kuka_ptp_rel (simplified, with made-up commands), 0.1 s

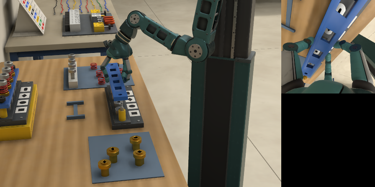R joints 95 2 112 23 -80 147, 90 -358 970, 0 0 -100, -52 86 0, 49, tips 0 -50 153, 21 12 149, -21 12 149. Torso joints 832. Base. Camera 1592 364 1627, -84 -36 -40, -38 92 -1

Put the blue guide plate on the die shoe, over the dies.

PTP_REL {A1 0.21, A2 -0.24, A3 -0.20, A4 0.15, A5 0.35, A6 -0.36}
GRIP(34.8)
